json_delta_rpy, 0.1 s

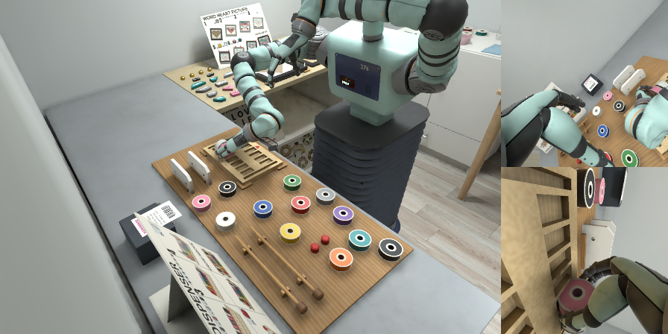R 573 -157 54, -1 -74 -67, 100 0 0, 52, tips 13 6 105, 20 70 105, 6 70 105. L 467 21 344, 0 0 -100, -100 0 0, 81, tips 13 10 103, 20 -89 104, 5 -89 105. Base. Camera 1026 655 704, -44 -65 -62, -80 59 -6

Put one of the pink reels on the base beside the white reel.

{"right": {"grip": 0.68, "thumb": {"thumb_x": 0.0, "thumb_y": -2.0, "thumb_z": 0.0}, "index": {"index_x": 0.1, "index_y": 1.5, "index_z": 0.0}, "middle": {"middle_x": 0.0, "middle_y": 1.5, "middle_z": 0.3}}}
